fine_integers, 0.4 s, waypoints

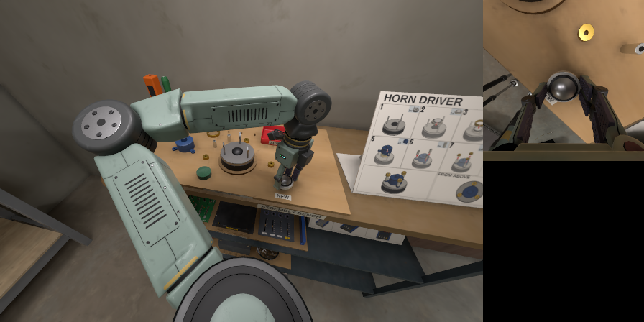R 557 -129 44, 0 0 -100, 65 -76 0, 56. Base. Camera 238 1 437, 71 1 -70, 2 -100 0
55690,-12912,4437,29467,10788,-8,5616,0,0,0

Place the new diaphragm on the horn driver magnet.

57511,-10399,11192,29474,10800,-18,5060,-6,-5,1
